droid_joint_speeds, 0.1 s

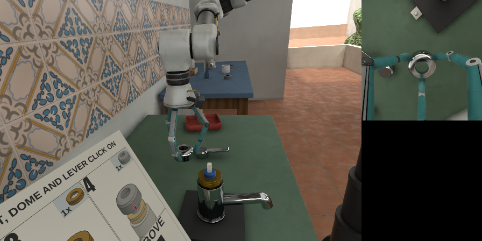R joints 76 40 -103 108 71 -73 74, 526 -137 86, 1 0 -100, 100 -4 1, 53, tips 0 -32 199, 29 17 199, -29 17 199. Torso joints 489. Base. Camera 596 433 426, -11 -92 -39, -98 15 -8

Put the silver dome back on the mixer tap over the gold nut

[0.25, -0.11, 0.17, 0.22, 0.26, -0.29, -0.23, 0.78, 0.000, 0.000, 0.000, 0.000, 0.000, 0.000, 0.000, 0.000, 0.000, 0.000, 0.000, 0.000, 0.00]
